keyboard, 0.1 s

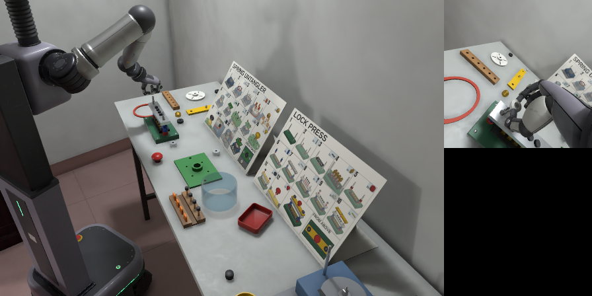R -312 748 1505, -8 99 15, 91 1 41, 9, tips 15 24 91, 15 52 92, 6 37 55, -8 35 49. Base. Camera 887, -1 57 82, 100 2 0

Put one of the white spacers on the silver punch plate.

> f2 x9
